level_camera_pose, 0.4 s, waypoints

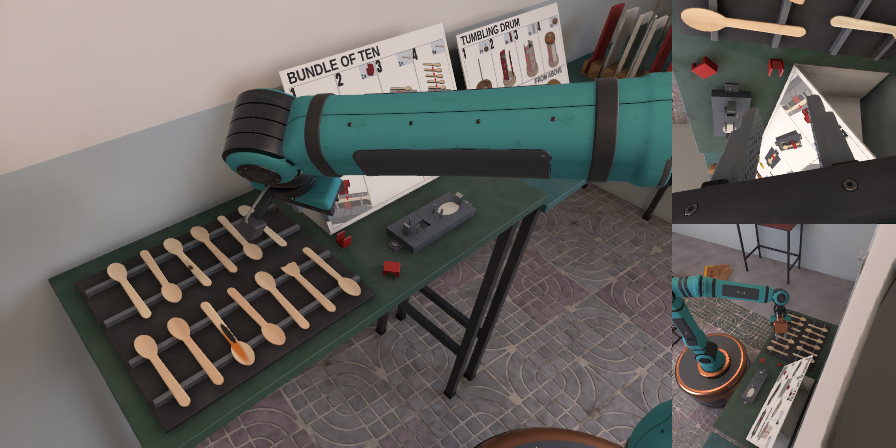R -14 472 579, 21 84 50, -92 0 39, 37. Camera 618, 3 65 76, 100 -4 0
R496618395521584550408500539037

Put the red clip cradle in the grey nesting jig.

R505640413558565550435500576037
